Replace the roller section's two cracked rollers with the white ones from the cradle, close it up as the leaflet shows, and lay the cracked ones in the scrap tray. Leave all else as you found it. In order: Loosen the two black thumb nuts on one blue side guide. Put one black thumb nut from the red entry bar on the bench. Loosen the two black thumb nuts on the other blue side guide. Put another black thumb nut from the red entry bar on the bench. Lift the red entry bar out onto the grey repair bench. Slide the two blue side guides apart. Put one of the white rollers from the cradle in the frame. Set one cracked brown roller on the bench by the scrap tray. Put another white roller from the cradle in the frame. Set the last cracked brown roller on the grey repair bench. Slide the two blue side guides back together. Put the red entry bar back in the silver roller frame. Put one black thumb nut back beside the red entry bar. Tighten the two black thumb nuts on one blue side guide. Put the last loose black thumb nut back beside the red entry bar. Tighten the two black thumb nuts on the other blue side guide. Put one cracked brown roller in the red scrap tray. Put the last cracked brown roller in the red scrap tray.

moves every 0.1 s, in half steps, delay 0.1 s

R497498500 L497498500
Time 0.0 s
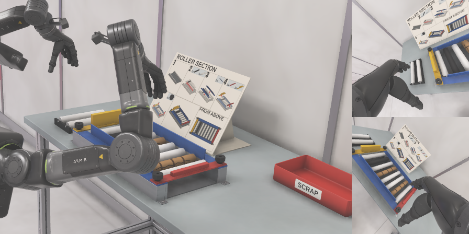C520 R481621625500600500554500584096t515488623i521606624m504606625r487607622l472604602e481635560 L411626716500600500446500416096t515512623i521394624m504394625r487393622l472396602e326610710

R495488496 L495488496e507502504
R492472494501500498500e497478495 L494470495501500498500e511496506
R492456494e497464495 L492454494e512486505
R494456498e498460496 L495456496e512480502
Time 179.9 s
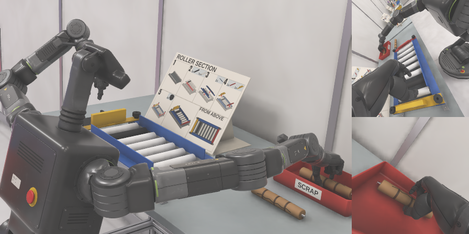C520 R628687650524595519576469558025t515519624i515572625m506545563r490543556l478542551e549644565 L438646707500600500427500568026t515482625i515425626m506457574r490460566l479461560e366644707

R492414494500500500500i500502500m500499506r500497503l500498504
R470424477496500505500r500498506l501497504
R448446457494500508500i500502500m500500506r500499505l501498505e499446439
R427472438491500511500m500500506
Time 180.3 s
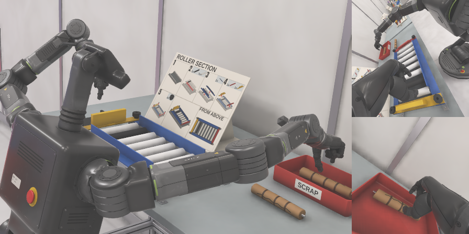C520 R624673648523596517576471558026t515518625i515574625m506544569r490540561l478539554e549638562 L438646707500600500427500568026t515482625i515425626m506457574r490460566l479461560e366644707

R417488431489500514500i500501500r500500502
R411498428488500516500m500500502r500500502l500500502
R413500430488500516500m500500501r500500502
R411502428488500516500r500500502l500500502e491482427
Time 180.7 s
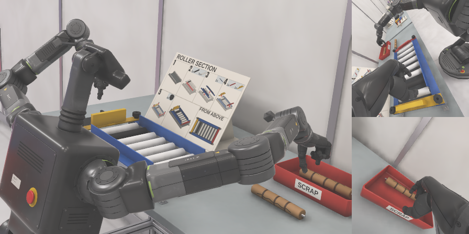C520 R608671635515598511578481560026t515518625i515575625m506544573r490541564l479539558e548629545 L438646707500600500427500568026t515482625i515425626m506457574r490460566l479461560e366645707

R411500428488500516500r500500502e485480428
R411500428488500516500
R416508432488500516500
R436528448492500514500
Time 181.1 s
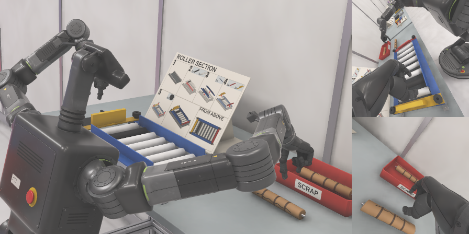C520 R591671622506600504579493560026t515518625i515575625m506544574r490541566l478539559e546626530 L438646707500600500427500568026t515482625i515425626m506457574r490460566l479461560e366644707

R459548465495500509500
R481556482496500505500
R492546494e502510497
R497524498
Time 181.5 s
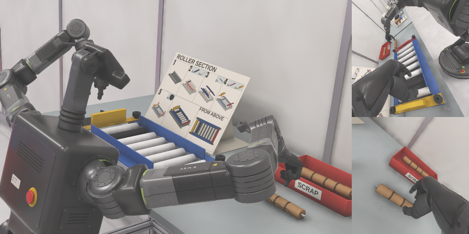C520 R584680616501600500580499560026t515518625i515575625m506544574r490541566l478539559e545629523 L438646707500600500427500568026t515482625i515425626m506457574r490460566l479461560e366644707

hold
hold
hold
hold
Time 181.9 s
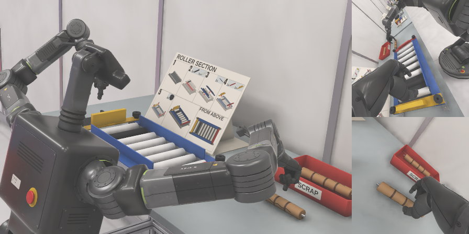C520 R583682616501600500580499561026t515518625i515575625m506544574r490541566l478539559e545629523 L438646707500600500427500568026t515482625i515425626m506457574r490460566l479461560e366645707

hold
R502518501502502501500
R500536503t500503500i500497500
R500546503500502503500t501505499i501496500
R500536500t500502500i500498500
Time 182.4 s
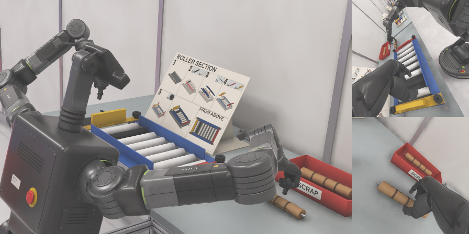C520 R584686616500600500580500560025t515519625i515574625m506544574r490541566l478539559e546631524 L438646707500600500427500568026t515482625i515425626m506457574r490460566l479461560e366645707

R498520499500502500500
hold
hold
Rt500503500i500498500
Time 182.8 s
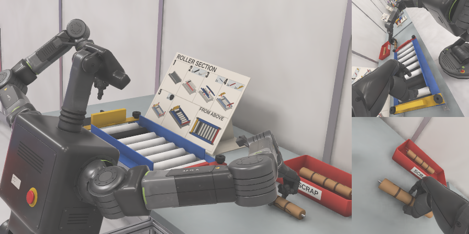C520 R583690616500600500581500559023t515521625i515573625m506544574r490541566l478539559e547632524 L438646707500600500427500568026t515482625i515425626m506457574r490460566l479461560e366645707

Rt500505500i500495500
Rt500506500
Rt500505500i500495500
Rt500505500i500495500
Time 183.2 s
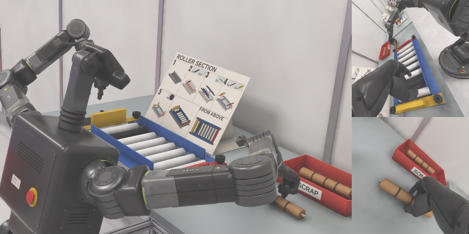C520 R583690616500600500581500559017t515525625i515569625m506544574r490541566l478539559e547632524 L438646707500600500427500568026t515482625i515425626m506457574r490460566l479461560e366645707

Rt500503499i500497499
Rt501508498i501492498m500500499r500500498l501500499
Rt501514496i502487496m500500497r500500497l501500497
R500496497t501515496i502486497
R500482497t501515496m500500497r500500497
R500464497m500500497r500500497l501501498
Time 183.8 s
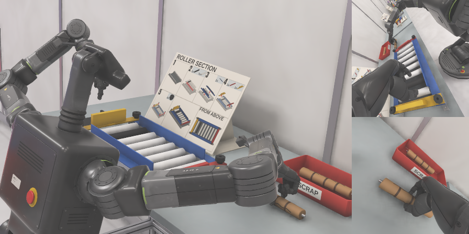C520 R584690616500600500581500559014t515527624i515568625m506544571r490541563l479539557e547632524 L438646707500600500427500568026t515482625i515425626m506457574r490460566l479461560e366645707

R500448500i502486496m500500497l501501498e493476502
R498442499m500500497r500500497l500501498
R498438499
R498442499m500500497r500500497l500500498
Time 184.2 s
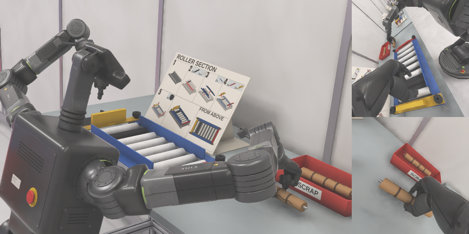C520 R584682616500600500581500559014t515527624i516568625m506544568r490541560l479540554e545629524 L438646707500600500427500568026t515482625i515425626m506457574r490460566l479461560e366644707

R501448498
R500460497m500500497r499501498l500501498
R498474499
hold
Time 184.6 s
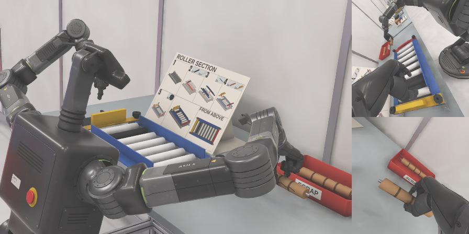C520 R584673616500600500581500559014t515527624i516568625m506544565r490541558l479540552e545626524 L438646707500600500427500568026t515482625i515425626m506457574r490460566l479461560e366644707

Rm500501499r500501499l500501499
R500498497
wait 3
R500496497
hold
hold
R519498512501500498500
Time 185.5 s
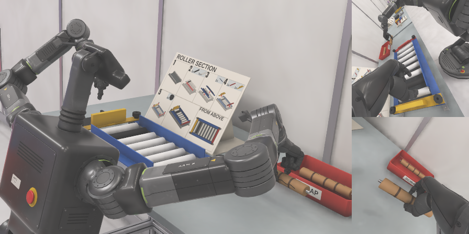C520 R584671616500600500581500559014t515527624i516568625m506545563r490542556l478542551e544626524 L438646707500600500427500568026t515482625i515425626m506457574r490460566l479461560e366644707

R542498528504500495500
R569498548505498494500e512498560
R583496562506498492500
R591494568507500491500
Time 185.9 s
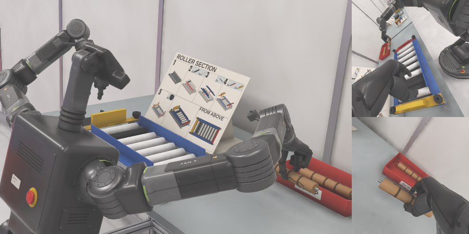C520 R593671623502600502580497560014t515527624i516568625m506545563r490542556l478542551e546626530 L438646707500600500427500568026t515482625i515425626m506457574r490460566l479461560e366644707

R593496570509500489500
R594500568509500489500e507522599
R586512562506500489500
R563538546505500491500
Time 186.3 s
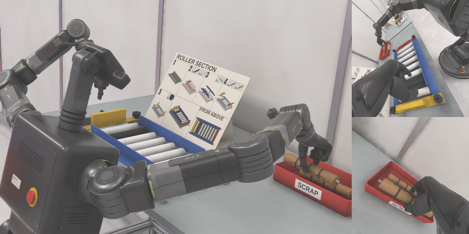C520 R612672636508599506580490559014t515527624i516568625m506545563r490542556l478542551e548629548 L438646707500600500427500568026t515482625i515425626m506457574r490460566l479461560e366644707

R533566526
R512572507502500497500
R504560498
R498542496
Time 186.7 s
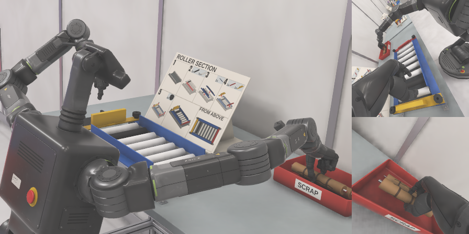C520 R618683642511599508579487559014t515527624i516568625m506545563r490542556l478542551e549636558 L438646707500600500427500568026t515482625i515425626m506457574r490460566l479461560e366644707

R498530496t502511497i501489497r500501499
R498516499t500504499i500496499r500501500
Rt500499500i500501500r500499500
Rt500499500r500499500
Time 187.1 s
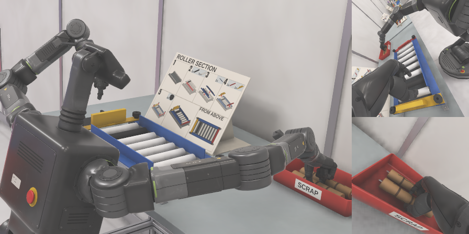C520 R618689642511599508579486559015t515526624i515568625m506545563r490543556l478542551e550640557 L438646707500600500427500568026t515482625i515425626m506457574r490460566l479461560e366644707

Rt500498500i501502500
Rt500498500i500502500
Rt500496500i500504500
hold
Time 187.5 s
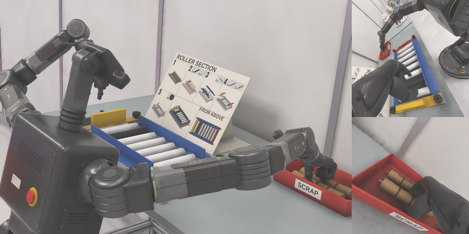C520 R618689642511599508579486559019t515524624i516571625m506545563r490542556l478542551e550640557 L438646707500600500427500568026t515482625i515425626m506457574r490460566l479461560e366644707

hold
hold
hold
hold
R500474497e496486505
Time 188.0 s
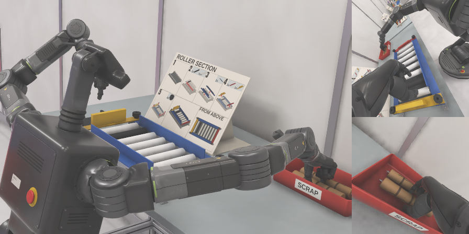C520 R618689642511599508579486559023t515521624i516573625m506545563r490542556l478542551e550640557 L438646707500600500427500568026t515482625i515425626m506457574r490460566l479461560e366644707

R498446496e494472505
R498414496m500500501r500500501l500500501
R494404495t500499500i500499500m500499505r500499504l500499501
R484404488m500500506r500499503l501498505
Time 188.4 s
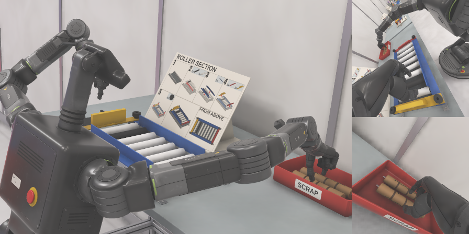C520 R618678641511599508579486559023t515521624i516574625m506545564r490541557l478542551e549635557 L438646707500600500427500568026t515482625i515425626m506457574r490460566l479461560e366644707

R468414475m500500506r500499506l500499503
R443436453m500500506l501499506e492456428 Le502502501
R422456434i499501500m500499505l500499504e490460399
R408470423r500500502l501499504e486466388
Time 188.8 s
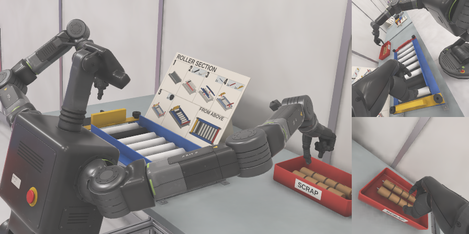C520 R611664636511599508579486559023t515520624i516573625m506544572r490540563l479540557e548627551 L438646707500600500427500568026t515482625i515425626m506457574r490460566l479461560e366644707

R405474424r500500502l500500502
R407476428r500500502l500500501
R413480433r500500502
R432484447
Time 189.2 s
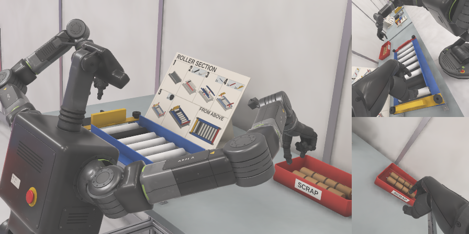C520 R593659622512599509579485559023t515520624i515574625m506543574r490540565l478539559e544623530 L438646707500600500427500568026t515482625i515425626m506457574r490460566l479461560e366644707

R454488462
R476492479
hold
R497498498
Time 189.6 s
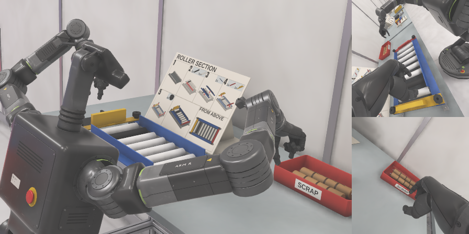C520 R584657616511599508579486559023t515520624i515574625m506543574r490540566l478539559e542623520 L438646707500600500427500568026t515482625i515425626m506457574r490460566l479461560e366644707

hold
hold
hold
hold
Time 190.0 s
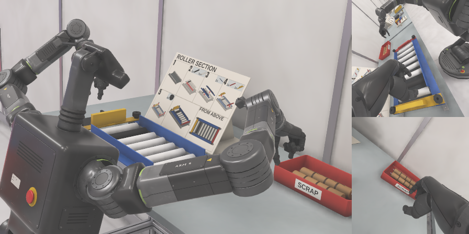C520 R584657616511599508579486559023t515520624i515574625m506543574r490540566l478539559e542623520 L438646707500600500427500568026t515482625i515425626m506457574r490460566l479461560e366644707

hold
hold
hold
hold
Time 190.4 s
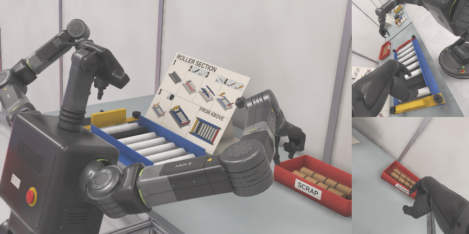C520 R584657616511599508579486559023t515520624i515574625m506543574r490540566l478539559e542623520 L438646707500600500427500568026t515482625i515425626m506457574r490460566l479461560e366644707

done
